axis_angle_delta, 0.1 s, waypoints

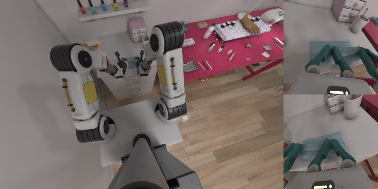R 520 -126 78, 91 -3 -41, -3 -100 0, 2. L 538 -23 80, 86 -30 -41, -32 -95 0, 2. Camera -3 -15 675, 35 -10 -93, -26 -96 0

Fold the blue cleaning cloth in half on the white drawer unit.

right position: 0.1 0.0 0.0; rotation: -0.30 -0.94 -0.13 0.6; gripper: 0.0
left position: 0.0 0.0 0.0; rotation: -0.31 -0.95 -0.03 0.4; gripper: 0.0
